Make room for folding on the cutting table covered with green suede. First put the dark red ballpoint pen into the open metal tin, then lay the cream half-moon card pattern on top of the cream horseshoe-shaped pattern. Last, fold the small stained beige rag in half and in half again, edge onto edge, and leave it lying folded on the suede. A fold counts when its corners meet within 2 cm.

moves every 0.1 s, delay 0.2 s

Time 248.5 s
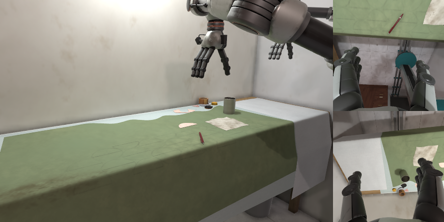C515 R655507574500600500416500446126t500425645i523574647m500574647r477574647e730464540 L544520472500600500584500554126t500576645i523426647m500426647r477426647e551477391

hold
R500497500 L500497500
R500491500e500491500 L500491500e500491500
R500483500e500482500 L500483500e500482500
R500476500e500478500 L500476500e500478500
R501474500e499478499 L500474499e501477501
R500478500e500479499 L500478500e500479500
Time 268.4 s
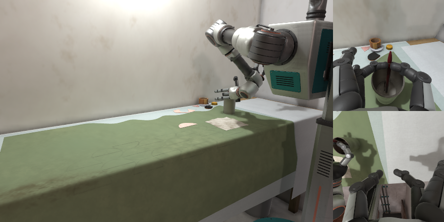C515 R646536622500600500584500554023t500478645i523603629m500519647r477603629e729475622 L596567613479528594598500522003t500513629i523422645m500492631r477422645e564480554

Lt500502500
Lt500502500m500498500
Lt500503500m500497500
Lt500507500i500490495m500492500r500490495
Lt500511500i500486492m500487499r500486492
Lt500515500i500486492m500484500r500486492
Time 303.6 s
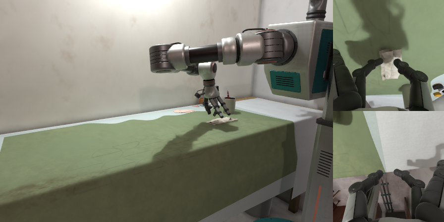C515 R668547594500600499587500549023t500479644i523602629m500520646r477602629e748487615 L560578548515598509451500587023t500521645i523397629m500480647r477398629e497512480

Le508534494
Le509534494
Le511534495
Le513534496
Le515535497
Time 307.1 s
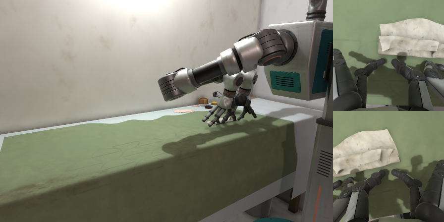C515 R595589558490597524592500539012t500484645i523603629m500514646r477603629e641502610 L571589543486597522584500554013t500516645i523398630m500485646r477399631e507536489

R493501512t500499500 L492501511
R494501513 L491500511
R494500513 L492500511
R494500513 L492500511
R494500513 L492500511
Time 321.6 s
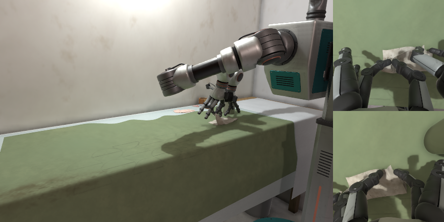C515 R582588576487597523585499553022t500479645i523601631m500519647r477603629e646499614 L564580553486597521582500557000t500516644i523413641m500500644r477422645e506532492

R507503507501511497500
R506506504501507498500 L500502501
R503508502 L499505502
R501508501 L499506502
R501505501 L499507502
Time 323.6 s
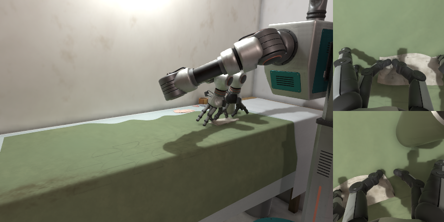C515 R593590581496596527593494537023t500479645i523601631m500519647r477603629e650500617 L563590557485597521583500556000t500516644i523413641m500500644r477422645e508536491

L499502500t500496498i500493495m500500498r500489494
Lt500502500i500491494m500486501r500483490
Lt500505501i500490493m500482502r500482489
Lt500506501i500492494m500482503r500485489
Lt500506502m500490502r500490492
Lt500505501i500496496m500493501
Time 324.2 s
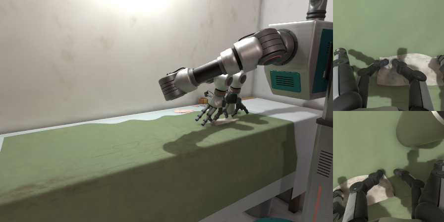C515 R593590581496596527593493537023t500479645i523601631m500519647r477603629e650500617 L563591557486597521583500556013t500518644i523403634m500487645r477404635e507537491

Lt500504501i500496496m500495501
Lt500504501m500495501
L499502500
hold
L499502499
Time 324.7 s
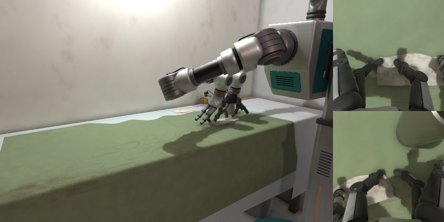C515 R593590581496596527593493537022t500479645i523601631m500519647r477603629e650500617 L563591557486597522582500557023t500521645i523401633m500481646r477397629e507536491

R500501500
L499502500t500498500i500496497m500502500r500501501
L499502500t500494498i500498498m500507498r500503502
Lt500491497i500503502m500512496r500506505
R500496500 L499497500i500506505r500506505
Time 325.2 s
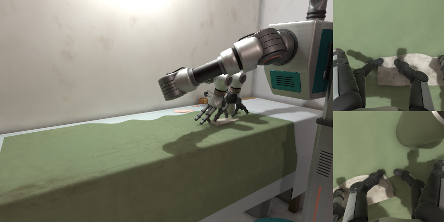C515 R593590581496596527593493537022t500479645i523601631m500519647r477603629e650500616 L563591556486597522583500556023t500522645i523400632m500481646r477397629e507536490

R500487500 L499487500t500495499i500506505m500504499r500506505
R502478499t500499500 L500482499500497500500i500506505m500499501r500506505
R506474498499500500500t500499500 L501484499499493498500t500506502i500493494m500489504r500494495
R513469495497499499500 L501489498499489497500i500494495
R520463493496498499500 L500493498499485496500t500506502i500492493r500495496
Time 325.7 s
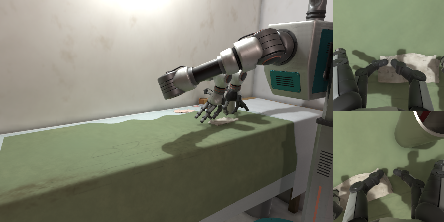C515 R593584580496596526593493537022t500479645i523601631m500519647r477603629e652495618 L562585556486597521581499559007t500515643i523406637m500490644r477406636e507534491

R529461492496497499500 L500496497499483495500m500497501r500496497
R537462493496497499500 L500497497499483495500
R543466495495497498500 L500497497499483495500i500496496
R546471498495497498500e544481511 L500496498499482495500
R548475500495497498500 L500496497499483495500
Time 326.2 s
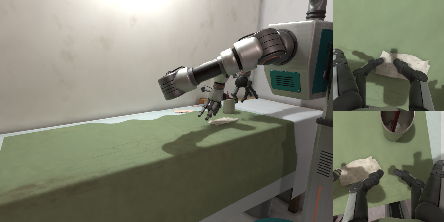C515 R608564577496598520591495542023t500479645i523601631m500519647r477603629e668483624 L562582555489598516560494580022t500521645i523400632m500481647r477399631e507536491

R549477502495497498500 L499496497499483495500i500497498
R550480507495497498500 L499497497499483495500
R551484513495497498500 L500497497499483495500
R551488519495497498500 L500497497499483495500
R549492524495497498500e579507489 L500496497499483495500
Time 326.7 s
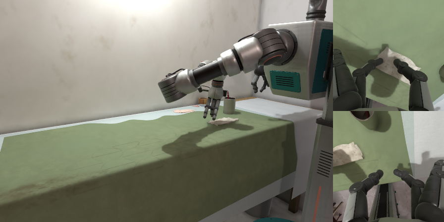C515 R635551578497599511588498548023t500479645i523601631m500519647r477603629e701479628 L562580553494599511529491595023t500521645i523398630m500480647r477399631e508538488

R547494526495497498500e579509482 L500496497499483495500
R544496526496497498500 L500497497499483495500
R537497523497497498500 L499497497499483495500
R527498518497498498500 L499497497499483495500
R516499511 L499497497499483494500
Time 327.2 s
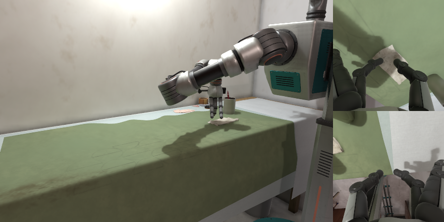C515 R660547591499600502585500553023t500479645i523601631m500519647r477603629e741485619 L562578551501600509496491600023t500521645i523398629m500480647r477399631e508540485

R506500504 L499499496499483494500
L499501496499483495500
L500502496499483495500
L500503497499483495500
L500503497499484495500
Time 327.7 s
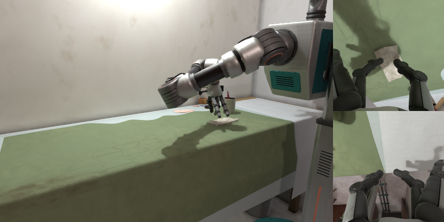C515 R666547595500600500584500554023t500479645i523601631m500519647r477603629e746486616 L562577549509599509463495593023t500521645i523398629m500480647r477399631e508542480

L500503497499487496500
L500502497499490497500
L500501499500494498500
hold
hold
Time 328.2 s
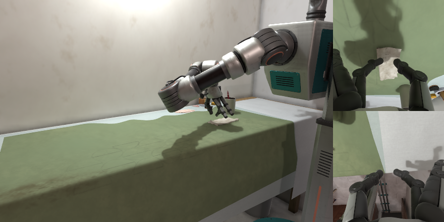C515 R666547595500600500584500554023t500479645i523601631m500519647r477603629e746486616 L562578548514599510441500581023t500521645i523398629m500480647r477399631e508544476

hold
L512501504499500500500
L525501510499500499500
R501501501 L537501516498501499500
L545501520498501499500e516504547
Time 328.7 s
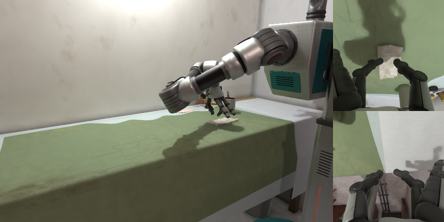C515 R666546595500600500584500554023t500479645i523601631m500519647r477603629e746486616 L568579550515598510440501580023t500521645i523398629m500480647r477399631e511546482

L550502521498500498500e518499550
L549502520498500498500e520496549
L543505517498501499500e521499540
L535508513499501499500e521505528
L526513508
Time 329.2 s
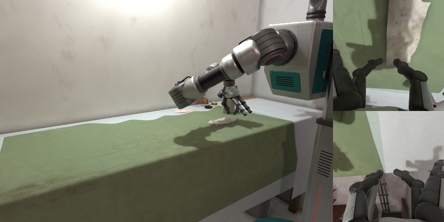C515 R666547595500600500584500554023t500479645i523601631m500519647r477603629e746486616 L593580560517598505441506581023t500521645i523398629m500480647r477399631e521547507

L517517503500500499500
L508515500
L503511500
L502507499
L502504497
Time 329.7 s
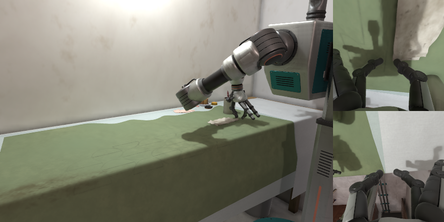C515 R666547595500600500584500554023t500479645i523601631m500519647r477603629e746487616 L601588563518598504442507581023t500521645i523398629m500480647r477399631e527551511

L503502496
L503502496
L503503496
L503503496
L503503497
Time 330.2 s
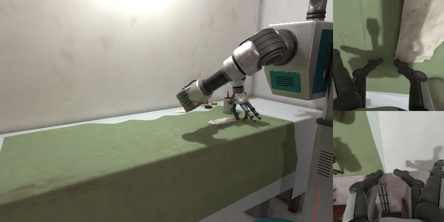C515 R666547595500600500584500554023t500479645i523601631m500519647r477603629e746487616 L603590561518598505442507581023t500521645i523398629m500480647r477399631e528553510

L502502498
L502502498
L501501498
L500493499
L497484500
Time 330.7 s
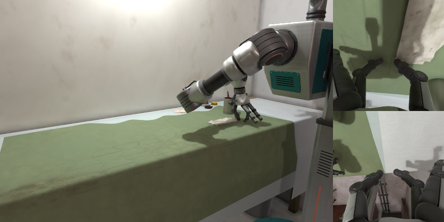C515 R666547595500600500584500554023t500479645i523601631m500519647r477603629e746487616 L604590560518598505442506581024t500522645i523398629m500480647r477399631e528553510

L488479501
L479480502
L477484501
L481488501
L490494501
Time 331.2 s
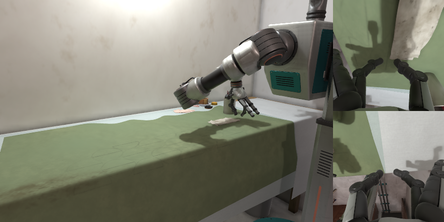C515 R666547595500600500584500554023t500479645i523601631m500519647r477603629e747487616 L596581560518598505442507581023t500521645i523398629m500480647r477399631e523548509

hold
hold
L500500500
L500500501t500502500m500498500
L501504509500502501500t500505500m500495500
L503509517499505501500
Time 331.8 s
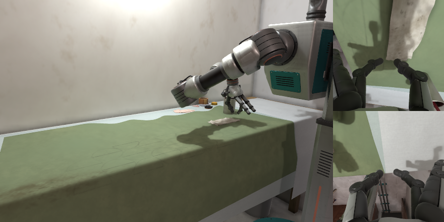C515 R666547595500600500584500554023t500479645i523601631m500519647r477603629e746487616 L594579560518598505442507581023t500521645i523398629m500480647r477399631e521547508

L504512521499506502500
L504513521499506502500
L503514515499504501500
L503515509500502500500
L502513504
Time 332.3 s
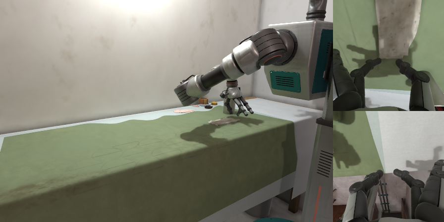C515 R666547595500600500584500554023t500479645i523601631m500519647r477603629e746487616 L595585569516599501449507586033t500526645i523397629m500476647r477399631e526547515

L501510501
L500507500
L500506500
hold
hold
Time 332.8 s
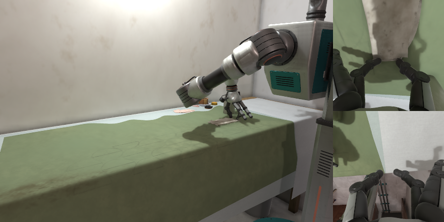C515 R666547595500600500584500554023t500479645i523601631m500519647r477603629e746487616 L596590571516599501450507586033t500526645i523397629m500476647r477399631e527549514

L501503498t500503500m500497500
L502503497t500510500m500492500
L502503496t500511500
L502502496t500511500
Lt500509501
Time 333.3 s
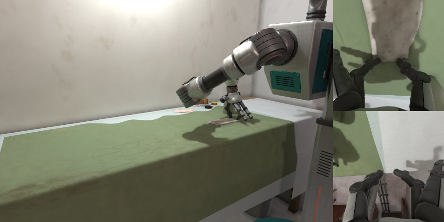C515 R666547595500600500584500554023t500479645i523601631m500519647r477603629e746487616 L596590570515599502450506586040t500529644i523397629m500471647r477399631e527549514

L500502499t500508501
L500502500
hold
hold
L499494501t500501501m500503500
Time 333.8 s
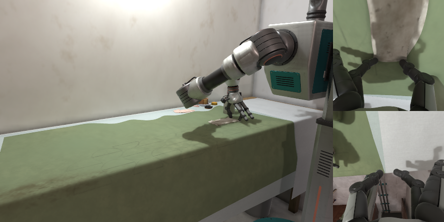C515 R666547595500600500584500554023t500479645i523601631m500519647r477603629e746487616 L597590569515599502450506586049t500535644i523397629m500468647r477399631e527549514

L499485500t500493501m500509500
L495480497500500500500t500488500m500512500
L488479492t500488500m500506500
L476481485501499500500t500494500m500506500
L465483478502498500500t500494500
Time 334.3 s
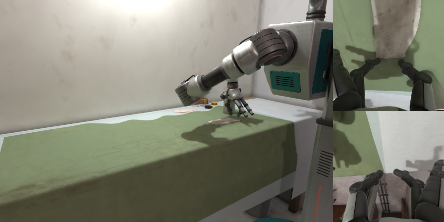C515 R666547595500600500584500554023t500479645i523601631m500519647r477603629e746487616 L594583568515599502450506586033t500528645i523397629m500477647r477399631e525546514

L458490474503498500500t500497499m500505499
L456497472503499500500t500492498i500504503m500512496r500501500
L456501472502499501500t500498499i500500501m500502499r500498498
L459502474501499501500t500499501i500499499m500497501r500497497
L469501480501499500500t500501501r500497498
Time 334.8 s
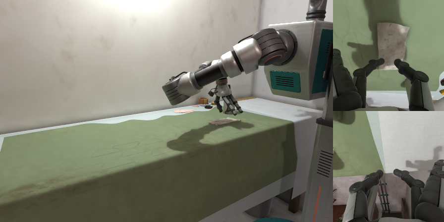C515 R666547595500600500584500554023t500479645i523601631m500519647r477603629e747487616 L573578554515599508447501585016t500521644i523400631m500486645r477401633e509540490

L479501487501499500500r500497497
L490500494r500497497
Lr500498498
L500501500
hold
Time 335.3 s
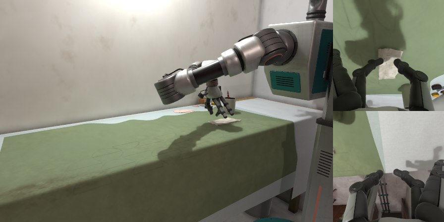C515 R666547595500600500584500554023t500479645i523601631m500519647r477603629e747487616 L563578547515598510446500584023t500522645i523398629m500481647r477398629e504537477

hold
hold
L502508503502500497500
L504517505503501495500
L504520504503501495500
L503519503503500496500
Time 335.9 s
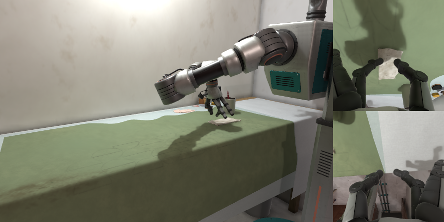C515 R666547595500600500584500554023t500479645i523601631m500519647r477603629e746487616 L563581548517598511446500584023t500522645i523398629m500481647r477398629e505538475

L502516502
L501512501
L500509500
L500506500
L500503500
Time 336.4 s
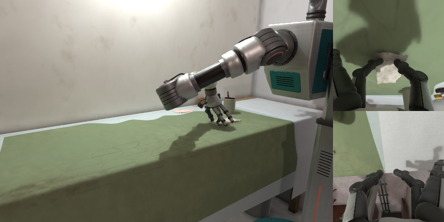C515 R666547595500600500584500554023t500479645i523601631m500519647r477603629e746487616 L565589549522597514447500585023t500522645i523398629m500481647r477398629e506541472

hold
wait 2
Lt500495500m500505500
hold
Lt500495500
Lt500495500m500505500
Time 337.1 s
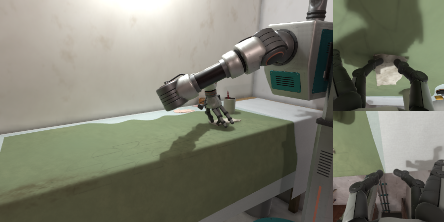C515 R666547595500600500584500554023t500479645i523601631m500519647r477603629e746487616 L565590549522597514447500585021t500520645i523398629m500482647r477398629e507542472

Lt500495500m500505500
Lt500495500m500505500
Lt500494500m500505500
Lt500494500m500505500
Lt500494500m500505500
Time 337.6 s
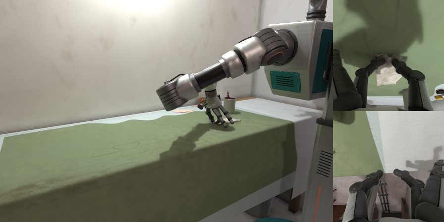C515 R666547595500600500584500554023t500479645i523601631m500519647r477603629e746487616 L565590549522597514447499585010t500515645i523398629m500487647r477398629e507542472

Lt500494500m500506500
Lt500493499m500506499
Lt500493499m500506499
Lt500497499m500503499
Lt500493497i500502502m500511496r500502502
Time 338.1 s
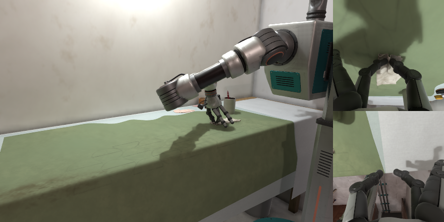C515 R666547595500600500584500554023t500479645i523601631m500519647r477603629e746487616 L565590549521597514447499585000t500510646i523398629m500492648r477398629e507542472

Lt500488494i500505504m500518491r500506505
Lt500485492i500506505m500523488
Li500506505r500506505
Lt500485493i500506505m500522489r500506505
Li500507505r500507505
Li500507505r500507505
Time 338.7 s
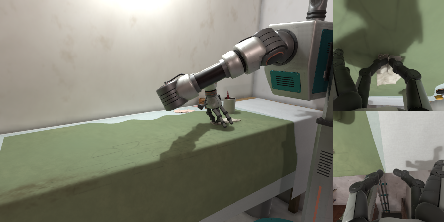C515 R666547595500600500584500554023t500479645i523601631m500519647r477603629e746487616 L565590549522597514447499585000t500509645i523404634m500492647r477404635e507542472

Li500507504
Li500507504r500505503
Li500507504
Li500507504
Li500506503r500504502
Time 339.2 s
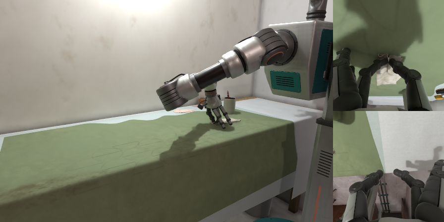C515 R666547595500600500584500554023t500479645i523601631m500519647r477603629e746487616 L565590549522597514447499585000t500509645i523414641m500492647r477413641e507542472

hold
Lr500504502
Li500504501r500503502
L500501500499500501500r500503501
L501497501497500504500
L504492503496500507500r500501500
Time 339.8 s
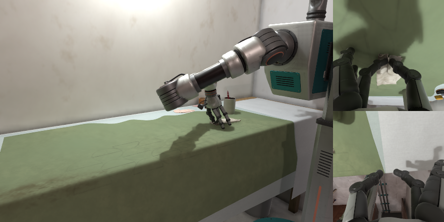C515 R666547595500600500584500554023t500479645i523601631m500519647r477603629e746487616 L565590549521597514447500585000t500510646i523420644m500492647r477418644e507542473

L508488505495500509500i500500501r500502501
L510487506493500510500
L510488507493500510500
L509490506494500509500
L507492504496500507500e506493528
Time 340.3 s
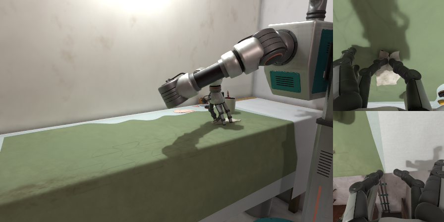C515 R666547595500600500584500554023t500479645i523601631m500519647r477603629e746487616 L568585551507600505447500585000t500510646i523422645m500492647r477422645e510541489

L504495502498500505500e502492517
L501498501499500502500e501495508
hold
hold
hold
